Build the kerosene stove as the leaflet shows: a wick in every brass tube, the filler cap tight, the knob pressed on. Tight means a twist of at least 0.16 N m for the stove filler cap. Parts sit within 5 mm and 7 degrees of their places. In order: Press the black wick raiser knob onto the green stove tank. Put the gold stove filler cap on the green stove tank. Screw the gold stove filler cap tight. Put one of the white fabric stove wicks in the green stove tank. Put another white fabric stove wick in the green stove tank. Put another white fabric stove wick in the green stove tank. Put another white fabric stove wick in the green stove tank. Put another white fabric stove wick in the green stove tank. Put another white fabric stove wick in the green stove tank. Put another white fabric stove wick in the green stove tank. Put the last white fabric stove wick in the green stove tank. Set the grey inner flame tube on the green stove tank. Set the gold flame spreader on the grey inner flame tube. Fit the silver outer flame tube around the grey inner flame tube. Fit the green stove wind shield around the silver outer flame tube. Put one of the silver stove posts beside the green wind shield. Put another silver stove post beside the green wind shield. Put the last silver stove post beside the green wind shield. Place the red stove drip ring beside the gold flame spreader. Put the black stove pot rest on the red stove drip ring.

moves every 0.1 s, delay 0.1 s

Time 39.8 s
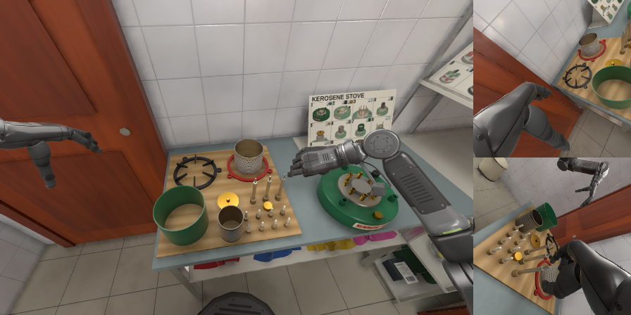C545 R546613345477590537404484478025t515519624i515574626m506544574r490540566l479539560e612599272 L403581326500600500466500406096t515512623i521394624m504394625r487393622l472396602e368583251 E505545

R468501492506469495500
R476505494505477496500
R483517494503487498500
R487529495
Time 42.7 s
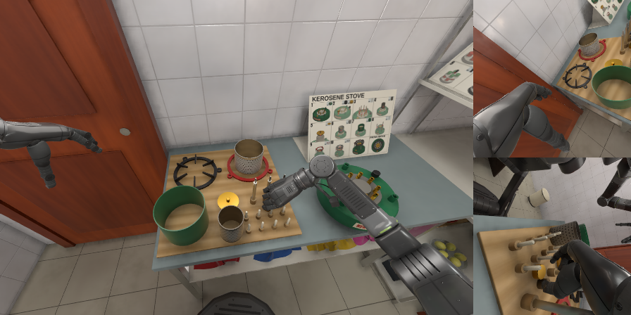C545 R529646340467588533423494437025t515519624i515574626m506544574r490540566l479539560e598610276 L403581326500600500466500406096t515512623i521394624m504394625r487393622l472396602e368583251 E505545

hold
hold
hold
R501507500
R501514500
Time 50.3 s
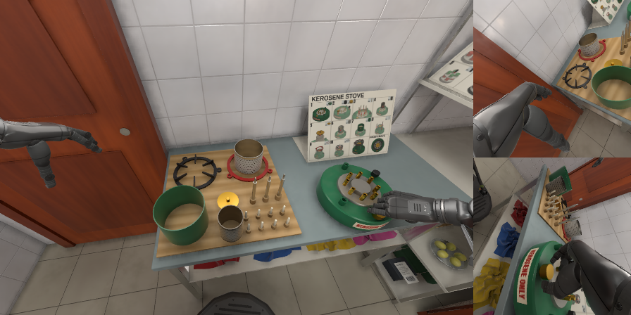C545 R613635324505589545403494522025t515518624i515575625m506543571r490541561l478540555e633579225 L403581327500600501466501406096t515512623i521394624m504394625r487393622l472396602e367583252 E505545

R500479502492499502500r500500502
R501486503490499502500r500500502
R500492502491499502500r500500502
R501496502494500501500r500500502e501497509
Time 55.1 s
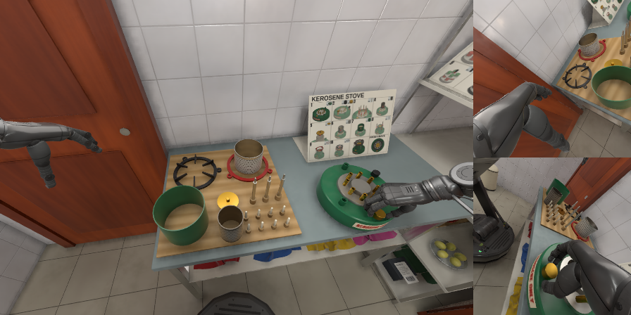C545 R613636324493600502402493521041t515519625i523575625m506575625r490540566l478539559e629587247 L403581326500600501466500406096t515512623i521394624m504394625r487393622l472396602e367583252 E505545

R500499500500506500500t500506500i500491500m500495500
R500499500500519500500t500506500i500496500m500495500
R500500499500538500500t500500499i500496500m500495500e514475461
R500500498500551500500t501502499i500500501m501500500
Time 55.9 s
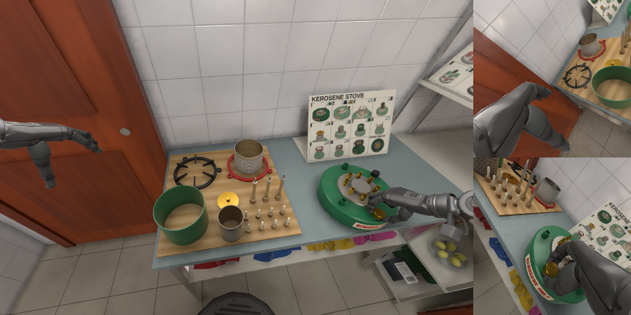C545 R614637324497600505448494585025t515529623i524569625m506570625r490540564l479539558e636568230 L403581327500600501466501406096t515512623i521394624m504394625r487393622l472396602e368583252 E505545

R499498502501525500500r500500497l500500498
R499499501500523500500t504538483l500500498
R499499501500523501500t504533486i497482494m499482493r500500497l500500498
R500499500500525501500t503529489i497485495m499485494l500501498
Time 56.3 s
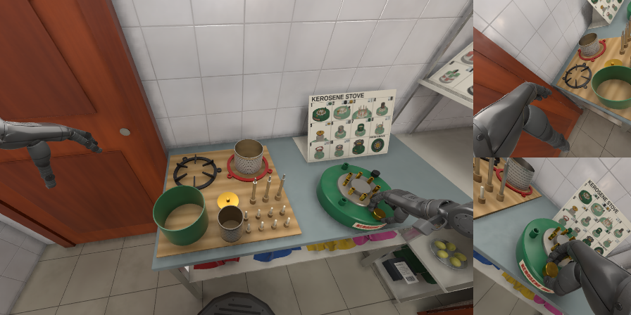C545 R613637324499600506479494597025t514528624i525567625m507569625r490540561l479540555e637555231 L403581327500600501466500406096t515512623i521394624m504394625r487393622l472396602e367583252 E505545

R500499500501528500500t504525491i497487496m499486495r500501497l500501498
R500499501501530500500t503522493i497489497m499488496l500501498
R500499501501531500500t503519494l500501498
R501499501500538500500i498489497m500488496r500501499e496544501
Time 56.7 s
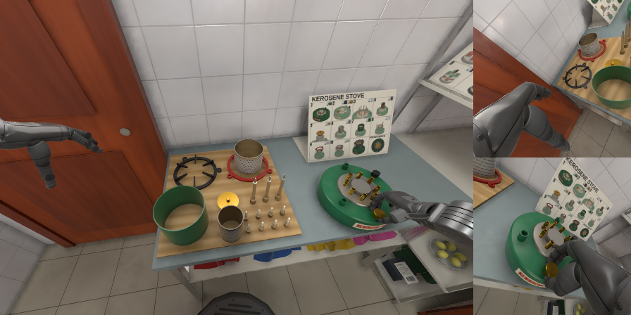C545 R613637324501600507514493599026t515528624i524568625m506569626r490541558l478541552e637557230 L403581326500600500466500406096t515512623i521394624m504394625r487393622l472396602e368583251 E505545

R501499501500547500500t502520494l500501499e492556511
R500499501500555499500t502523492i498486496m500487495r499501499e485567525
R500499501500558499500t502528490i498484495m500485494r499501499
R500499501499545499500t501515496i499492498m500492497
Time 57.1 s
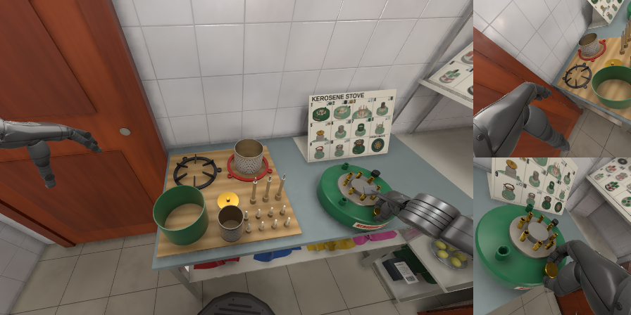C545 R613636324504600506568493573026t516528624i524568626m506569625r490542556l478542551e634576234 L403581327500600501466501406096t515512623i521394624m504394625r487393622l472396602e368583252 E505545

R500499500499522499500t501500500i500501500m500501500r501500501
R501499499499491499500t501499500i499502500r501499501
R502499498500465500500t501499500i499502500m500502500
R503500498500450500500t500499500i500502500m500502500
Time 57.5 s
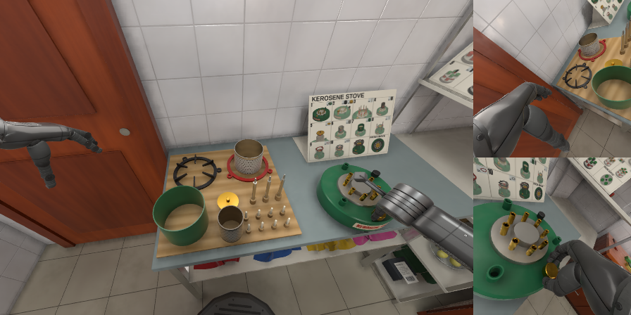C545 R613636324506600504581493558030t516525624i524570626m506570626r491542557l478542551e629589240 L403581326500600500466500406096t515512623i521394624m504394625r487393622l472396602e368583251 E505545

R502500498500444500500t499498500i500503500m500503500e520425471
R501500499500447501500t499495500i500504500m500503500r500499502l500499501
R499499500500457501500r500498503l501497503
R500499501500467501500t499497500r499499506l501498506
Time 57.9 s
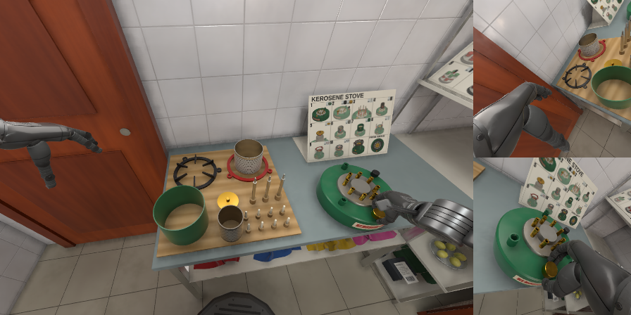C545 R613637324502600506526493596037t516521624i524573626m506574626r491541558l478541552e636565231 L403581327500600501466501406096t515512623i521394624m504394625r487393622l472396602e367583252 E505545

R500499501500473501500r499500504l500499504
R501499501500474501500l500500502
R501499500500475500500r500500502l500500502
R501499500501476500500r500500502
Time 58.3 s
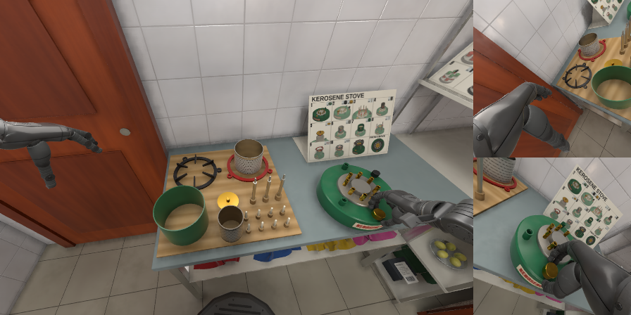C545 R613637324499600506490494599039t515520624i524574626m506574626r490540563l478539556e637555230 L403581327500600501466500406096t515512623i521394624m504394625r487393622l472396602e368583252 E505545

R502500501501476500500r500500502
R501500501500477500500r500500502l500500502
R500499501500476500500
R499499501500473500500e497535500
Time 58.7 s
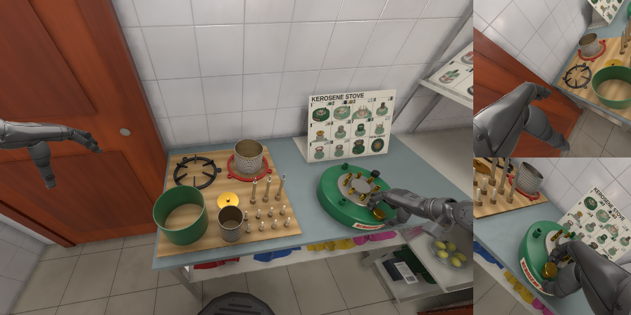C545 R614637324498600506464493593040t515520624i524574626m506574626r490540565l478539558e637557231 L403581327500600501466501406096t515512623i521394624m504394625r487393622l472396602e368583252 E505545

R500499501500463500500
R501500500500452500500l501500500
R500499501500444501500
R499499502500444500500t500503500i500497500m500497500
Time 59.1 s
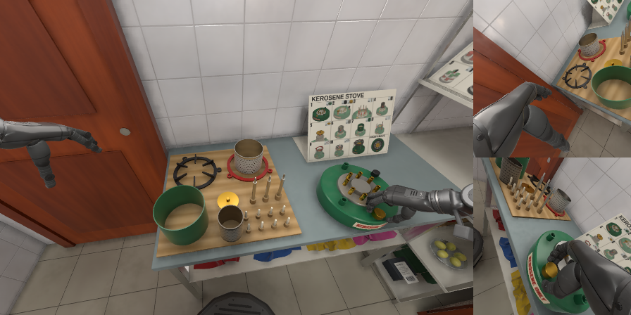C545 R614636324495600505422493562040t515520624i524574626m506574626r490540566l479539559e635574233 L403581327500600501466501406096t515512623i521394624m504394625r487393622l472396602e367583252 E505545

R498499502499464500500t500505500i500494500m500494500
R499499501499491499500
R501500499499524499500t500504500i500494500m500494500
R501500498500545499500t500504499i500498499m500498499
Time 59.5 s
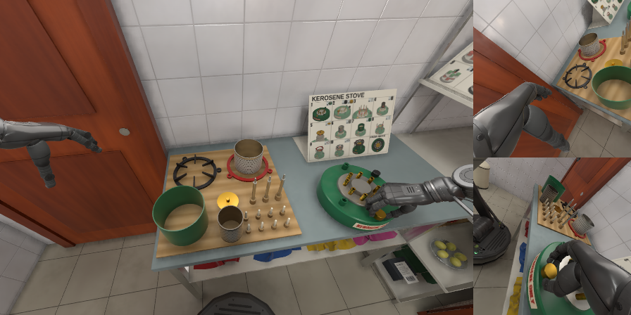C545 R613636324493600502405493529031t515523624i524569626m506569626r490540566l479539559e630586245 L403581326500600500466500406096t515512623i521394624m504394625r487393622l472396602e367583251 E505545

R501499497500554499500t502520494i499491497m500491496r500501498l500500498
R501499498500553499500t504534487i497483494m500483492r500500497
R500499500501544500500t506539482i497478492m499478489r500500497l500500497
R499499501501535500500t506536484m499477489r500500497
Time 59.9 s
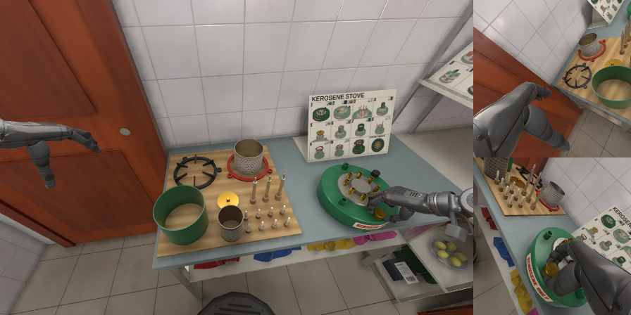C545 R614636324496600504436494577026t514528623i524568625m506570625r490540564l479539558e635572231 L403581327500600501466501406096t515512623i521394624m504394625r487393622l472396602e367583252 E505545

R499498501501527500500r500500497l501501498
R499498501500523500500r500500497l501501498
R499499500500521501500t504533486i496481494m499480492r500500497l501501498
R499499500501522501500t504529488i496483494m499482492l500500498
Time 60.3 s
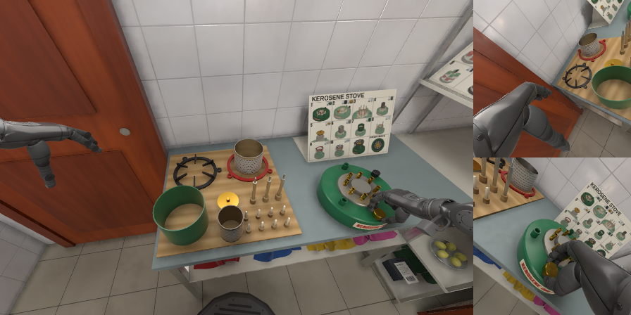C545 R613636324499600506474494596025t515528623i525567625m506568625r490540560l479540555e637555231 L403581326500600500466500406096t515512623i521394624m504394625r487393622l472396602e367583252 E505545

R499499500501525500500t503526490i496484495m500484493r500501497l500500498
R500499500500529500500t503523492i497485496m501485494l500500498
R500499501500531500500t503522493i498486496m501486495
R500499500500534500500t503522493r500501499l500501499
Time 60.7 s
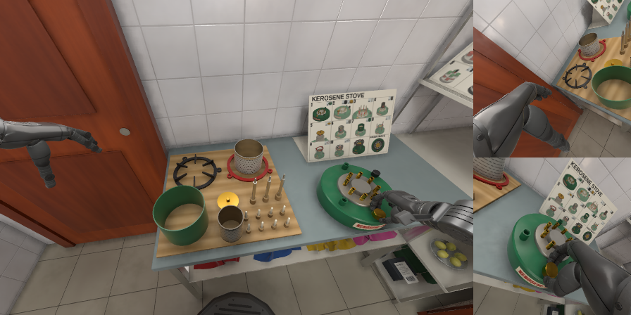C545 R613636324500600506507494600025t515528624i524568625m506568625r490541557l479541552e637555230 L403581326500600500466500406096t515512623i521394624m504394625r487393622l472396602e367583251 E505545

R500499500500543499500t502521493m500487495e495550503
R500499500500551499500r499501499l500501499e490559517
R500499501500557499500t501524491i497484495m499485494r499501499e483566531
R499499501500556500500t501522493i497487496m499487495
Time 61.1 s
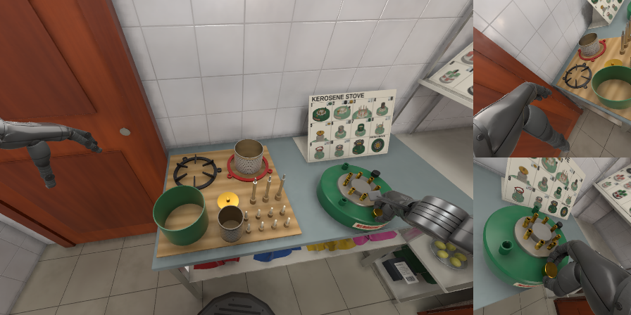C545 R613637324503600506552493585026t516527624i525568625m506568625r490542557l478542551e635572232 L403581326500600501466500406096t515512623i521394624m504394625r487393622l472396602e368583252 E505545

R500499500500536500500t500509498i499495499m500495499
R500499499499510499500t501500500i501501500m501501500r501499501
R501499499499479499500t501499500i501502500m501502500l500500501
R501499498500458499500t500499500i500503500m500502500
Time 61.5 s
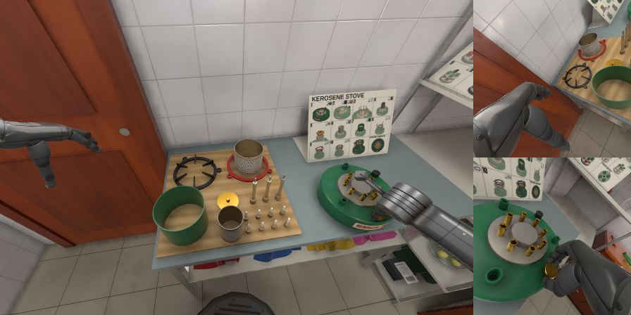C545 R613636324506600504585493553029t516525624i525569625m506569626r490542557l478542551e629589241 L403581326500600500466500406096t515512623i521394624m504394625r487393622l472396602e368583251 E505545

R502499498500447500500t500498500i500503500m500502500e521433468
R501499498500444500500t499496500i500504500m500504500r500500501l500499501
R500499500500450501500t499496500m500503500r500499502l501498503
R500499501500460501500i499501500r499500504l500500503
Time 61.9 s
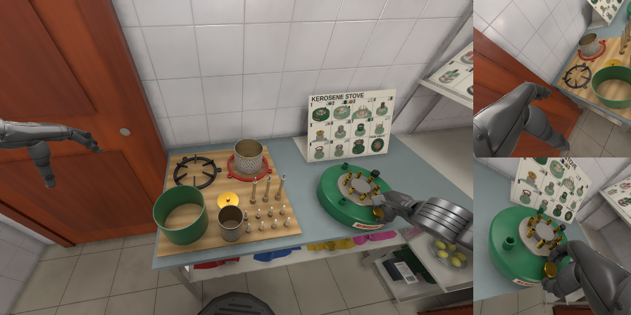C545 R613636324504600506543493590034t517523624i525572625m506572626r491541557l478542552e636568232 L403581327500600501466501406096t515512623i521394624m504394625r487393622l472396602e368583252 E505545

R500499501500469501500r499500504l501499505
R500499501500473501500t499499500i499500500r500500503
R501499500500475501500r500500502
R501499501501476501500r500500502l500500502
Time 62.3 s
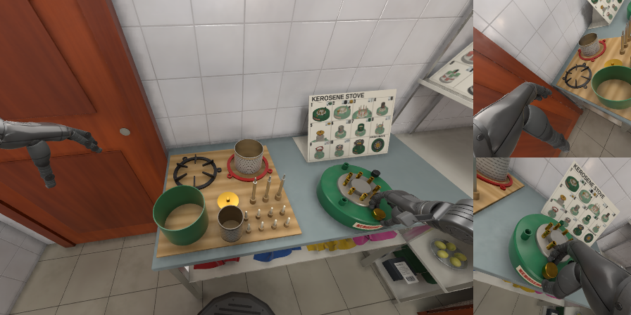C545 R613636324500600506499494600038t516520624i524573625m506574626r490541562l479540557e637555230 L403581326500600501466501406096t515512623i521394624m504394625r487393622l472396602e368583252 E505545

R502499501501476500500r500500502
R501500501501476500500r500500502l500500501
R500500501500476500500r500500502l500499501
R499499501500476500500e498528499
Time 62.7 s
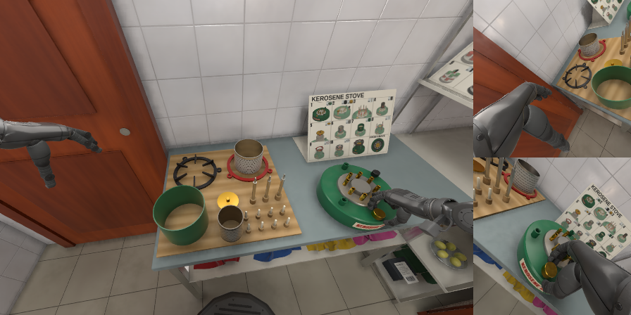C545 R614636324498600506465493593039t515520624i524573625m506574626r490541565l479540559e637556231 L403581327500600501466501406096t515512623i521394624m504394625r487393622l472396602e367583252 E505545

R500499501500469500500
R501500500500459500500
R500500501500448500500
R499499502500442500500
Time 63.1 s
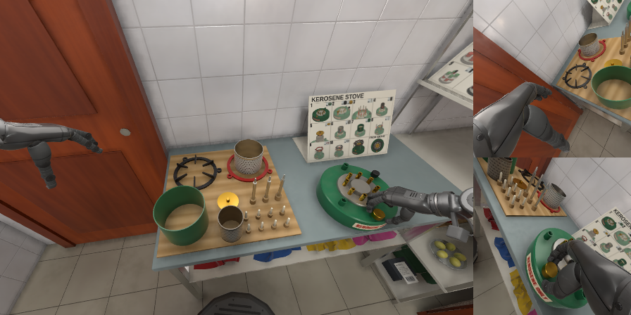C545 R614637324495600505428493569039t515520624i524573625m506574626r490541566l478539560e635572231 L403581327500600501466501406096t515512623i521394624m504394625r487393622l472396602e368583252 E505545

R499499502500451500500t500504500i500495500m500494499
R499498502499475500500
R500499500499505499500t500504500i500495500m500495500
R501500498499534499500t500503500i500495500m500496500
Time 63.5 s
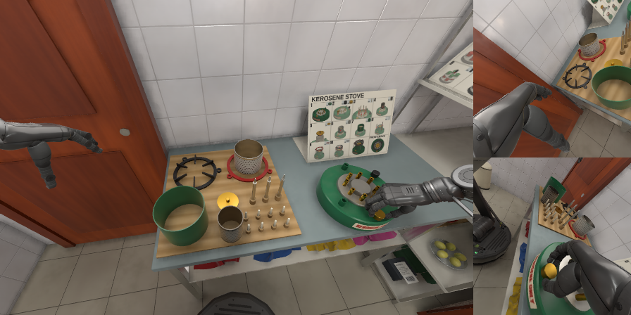C545 R613637324493600502404492526031t515522624i524569625m506569625r490541566l478539560e629587245 L403581326500600500466500406096t515512623i521394624m504394625r487393622l472396602e368583251 E505545

R501500497500550499500t501513497i499494498m500495498r500500499l501500499
R501499498500554500500t503528491i498487496m499487495r500500497l501500497
R501499499500551500500t505540482i497479492m499479490
R500499501501541500500t505537484m499478490r500500497l501500497
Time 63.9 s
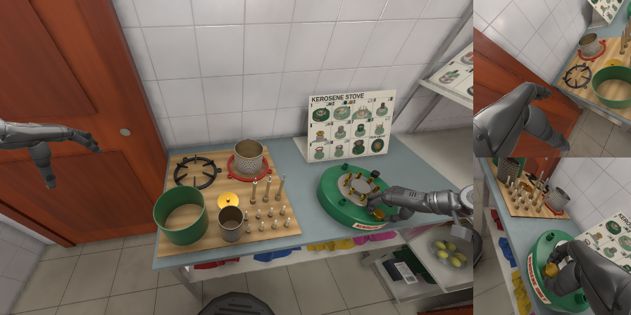C545 R614637324496600505435494576026t515528623i524568625m506569625r490541564l479539558e634576232 L403581327500600501466501406096t515512623i521394624m504394625r487393622l472396602e368583252 E505545

R500498501501531500500t505537483i497476491m500476489r500500497l501501497
R500498501501524500500
R500499500500522500500t504535485i497478493m500478491r500500497l500500498
R499499500500522500500t504531487i497481494m498482492l500500498
